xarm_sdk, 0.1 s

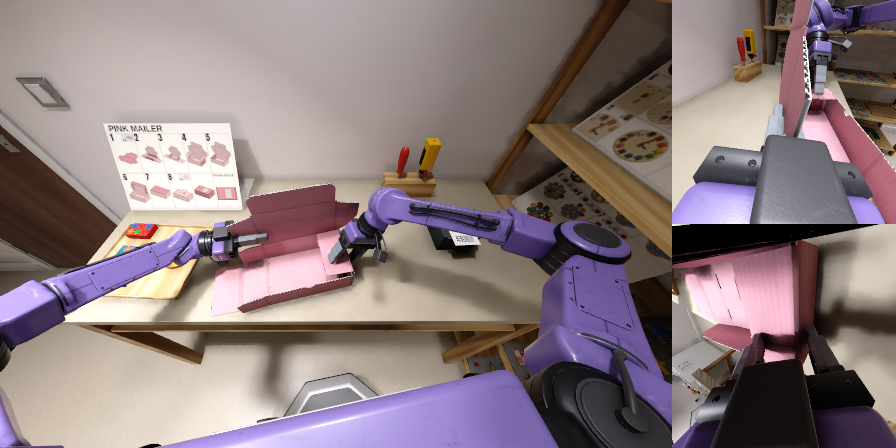R 449 -88 78, -4 50 -87, 17 -85 -50, 61. L 529 120 126, 6 -100 -4, -99 -5 -14, 7. Base. Camera 125 -13 619, 63 -11 -77, -17 -99 0
right.set_servo_cartesian([449.1, -88.3, 78.5, -150.3, -2.9, 9.6])
right.set_gripper_position(548)
left.set_servo_cartesian([529.0, 120.2, 125.7, -107.7, -81.7, -159.2])
left.set_gripper_position(60)
base.move(0.0, 0.0, 0.0)

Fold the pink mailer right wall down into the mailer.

right.set_servo_cartesian([450.1, -88.0, 78.3, -150.5, -2.8, 9.7])
right.set_gripper_position(546)
left.set_servo_cartesian([529.1, 119.8, 123.4, -109.5, -81.8, -157.4])
left.set_gripper_position(4)
